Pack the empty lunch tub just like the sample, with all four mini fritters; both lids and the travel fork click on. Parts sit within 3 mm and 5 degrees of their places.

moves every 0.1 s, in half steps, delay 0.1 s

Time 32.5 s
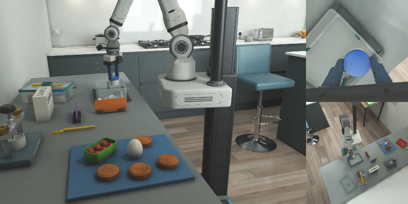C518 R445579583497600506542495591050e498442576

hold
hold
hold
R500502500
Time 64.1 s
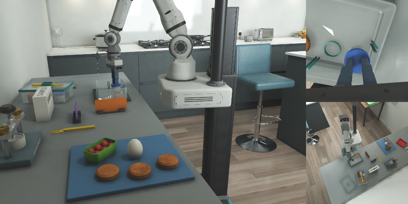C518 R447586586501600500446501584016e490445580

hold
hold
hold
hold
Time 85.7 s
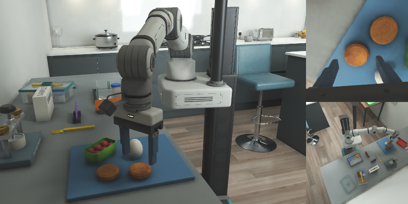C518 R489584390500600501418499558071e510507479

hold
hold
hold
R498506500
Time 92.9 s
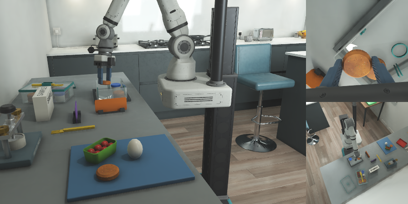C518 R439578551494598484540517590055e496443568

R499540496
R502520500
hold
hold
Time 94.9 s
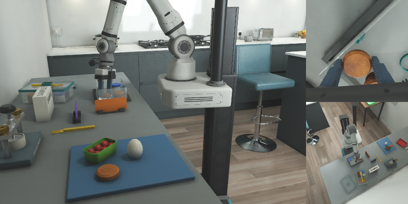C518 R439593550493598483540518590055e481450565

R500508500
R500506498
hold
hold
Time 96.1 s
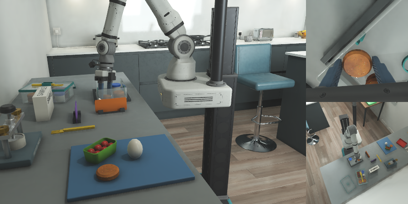C518 R439594549493598483540518590059e480451565

hold
R500490502
R501480504
R501468504
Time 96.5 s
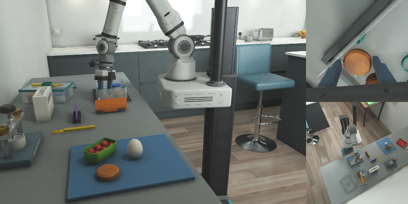C518 R439593550493598483540518590059e480451565

R501456504
R501436504
R502420501
R504418491
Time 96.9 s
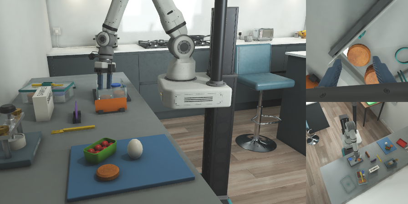C518 R439582550493598483540518590059e489446567

R506428474
R510452446
R516476420502498500500
R519494403
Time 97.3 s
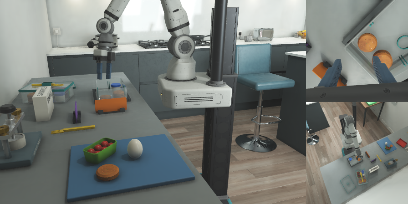C518 R441569543493598484540518590059e503441567

R519500397501498498503
R521502397500498498500
R521500397
R523500396500498500500
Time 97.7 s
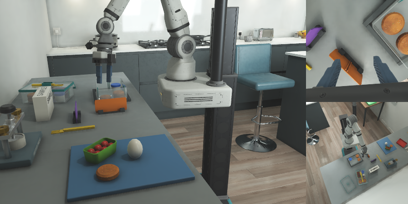C518 R445569522494599485539516591062e503441559

R523500396
R521502395500498500500
R519502395
R519502395500498498500
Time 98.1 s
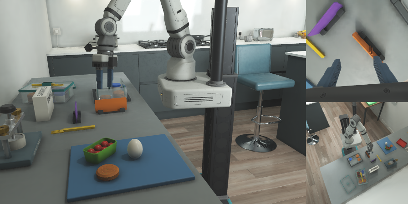C518 R449569500494599486538515591062e503443550

R519502395500498498503
R519500395
R521500395500498500500
R519500397
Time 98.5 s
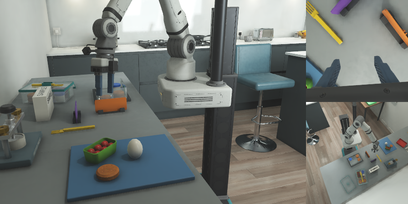C518 R453569479495599487537514592065e501447539

R519500397500498498500
R519500397500498498500
R521502397
R522502398500498500500
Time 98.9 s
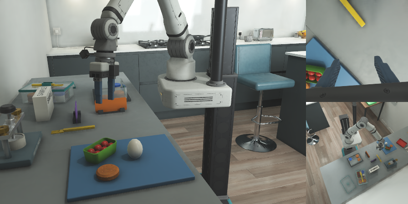C518 R457569457495599488536513592065e501453527

R522502398500498500503
R522500398500498500500
R521500397500498500500
R521500397500498500500
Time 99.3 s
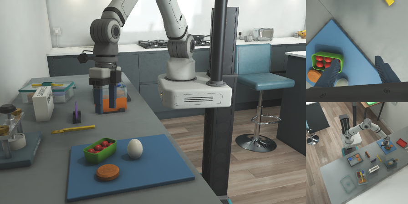C518 R462570436496599488535512593068e501461514

R521500397500498500500
R522500398
R522500398500498498500
R518504399
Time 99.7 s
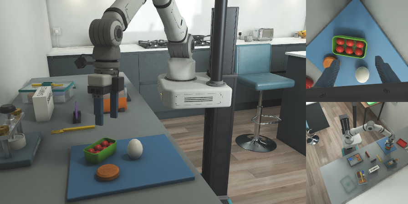C518 R466570415496599489534512593068e502473501

R515510404500498500500
R511526422
R507538441
R501546461
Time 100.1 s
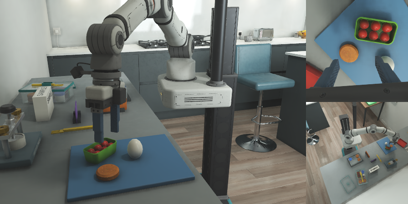C518 R469573397496599490533511594068e502491489

R500546471
R501538479
R501526485
R501512494
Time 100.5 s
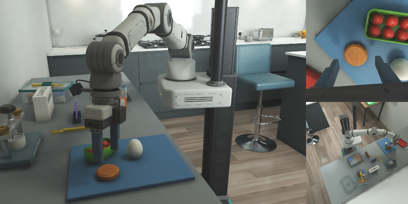C518 R469582391496599490533511594068e501503483

hold
hold
hold
hold
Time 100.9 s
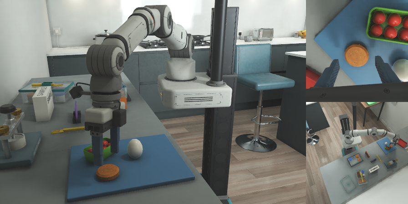C518 R469583391496599489533511594068e501505483

R500504500
R500510498
R500516498
R500520498
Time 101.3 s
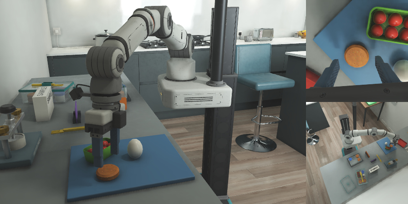C518 R469584390496599489533511594068e501505483

R500522498
R499526496
R499524496
R499522496
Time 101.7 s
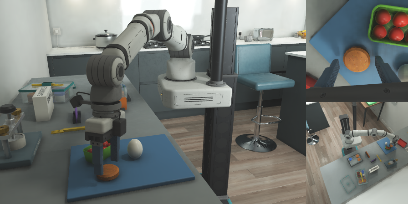C518 R469589390496599489533511594068e501509482

R500516498
R500514498
hold
hold
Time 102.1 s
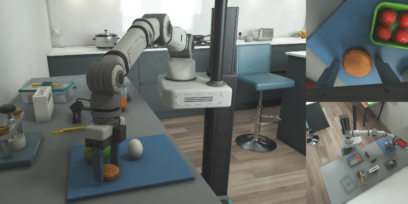C518 R469593389496599489533511594068e500512481

hold
hold
R500500500500500498497
R500500500500500498496
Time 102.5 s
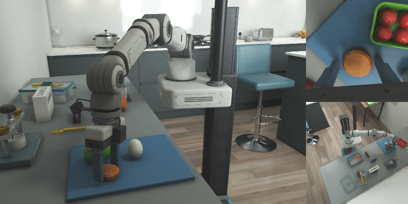C518 R469593389496599489533511594068e500512481

hold
R502500500500500500497
hold
R500498500500500500497
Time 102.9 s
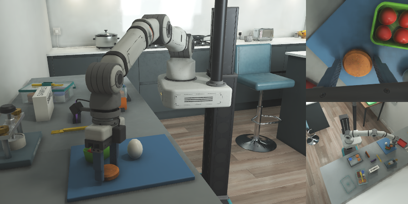C518 R469593389497599489533511594061e500512481

hold
R500500500500500500497
hold
R500500500500500500497
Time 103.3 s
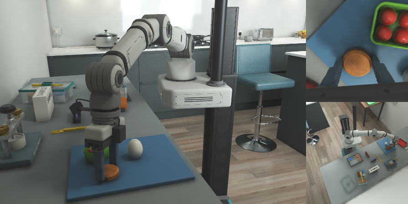C518 R469592389497599489533511594055e500512481

hold
hold
hold
hold
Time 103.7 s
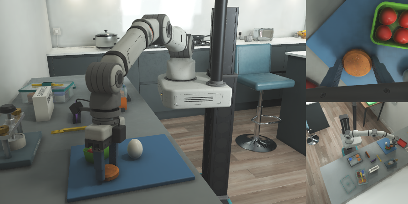C518 R469592389497599489533511594055e500512481

R500498502
R500494502
R500488502
R500484502
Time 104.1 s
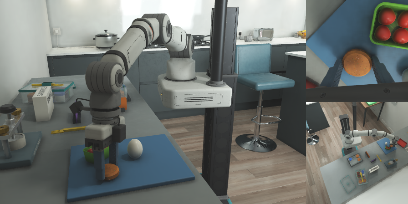C518 R469592389497599489533511594055e500512481

R500486502
R500490500
R500496500
hold
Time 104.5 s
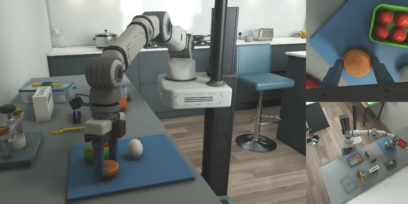C518 R469589389497599489533511594055e500510481

hold
hold
R500490502
R501478504
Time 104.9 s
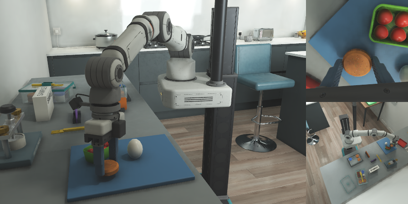C518 R469589389497599489533511594055e500510481

R501464506
R502454508
R502442508
R503434514
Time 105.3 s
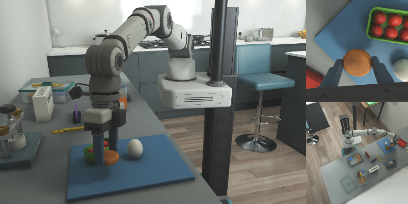C518 R469582391497599489533511594055e501505483

R500434527
R495442542
R490464564
R486484581
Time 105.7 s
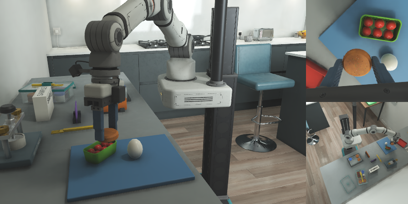C518 R469569397497599489533512594055e502493488

R482496592500502502500
R481498595
R483500594498502500500
R483500594
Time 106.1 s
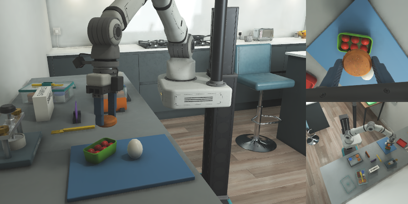C518 R465569416496599488534512593055e501475500

R483498594
R482498592
R482498592500502500500
R482500592
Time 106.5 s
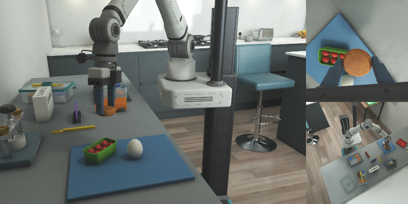C518 R462569435496599487534513593055e501463512

R481498595500502500500
R480500593500502502500
R482498592
R483498594500502500500
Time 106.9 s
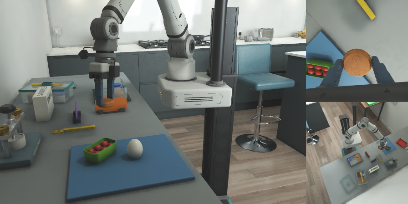C518 R458569455495599486535514592055e501455523

R483498594
R482500592500502500500
R484502592
R485502594
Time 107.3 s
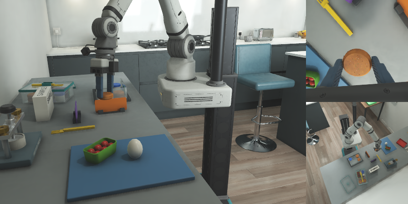C518 R454568474495599486537515592055e501449534

R483500596500502500500
R481500597
R483500596500502502500
R483498594
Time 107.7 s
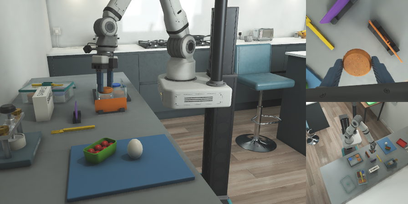C518 R451569494495599485537516591055e502445545

R482498592500502500500
R480500593500502500500
R480500593
R482498592
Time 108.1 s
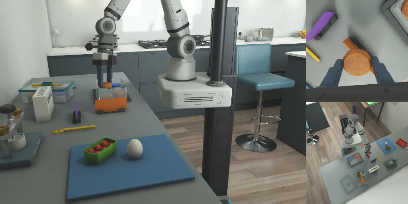C518 R447569513494599485538516591055e503442554

R482498592500502500500
R480500593
R481500595500502502500
R480502593500502502500
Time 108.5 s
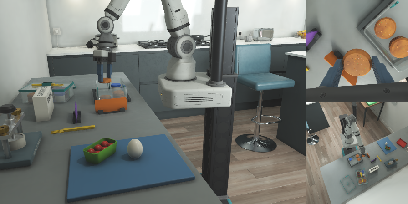C518 R443569533494599484539517590055e504441562

R483506586
R484516573500502500500
R488532548
R491544525
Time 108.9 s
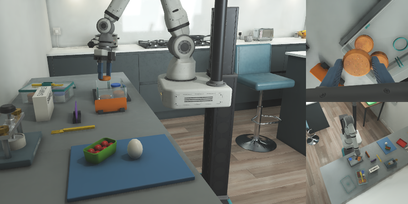C518 R440571549493598483540518590055e503440568

R496550507
R498546499
R499538496
R501526496
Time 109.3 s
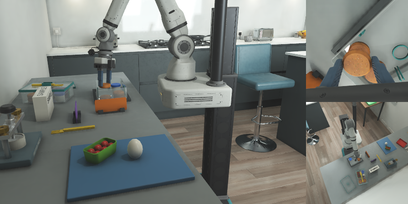C518 R439581551493598484540518590055e493444567

R501514498
hold
hold
hold
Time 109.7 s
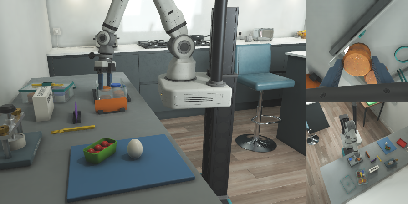C518 R439583550493598484540518590055e490445567

R500500500
R500502500
R500506500
R500508500
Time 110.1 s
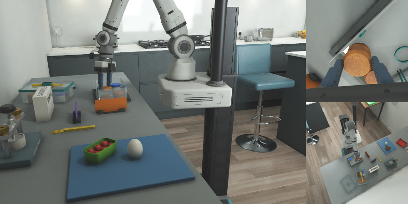C518 R439584550493598484540518590055e490445567

R498510500
R498510500
R500510500
R500508500
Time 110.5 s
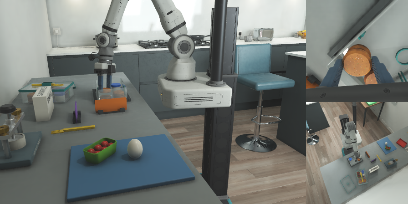C518 R439586550493598484540518590055e488446566

R500508500
R500510500
R500510500
R500510498
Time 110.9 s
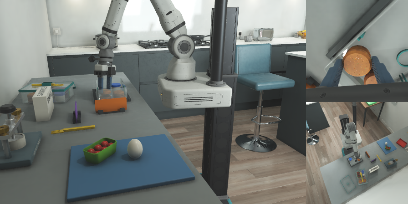C518 R439588550493598484540518590055e486447566

R500508498
R500506500
R500504500
hold
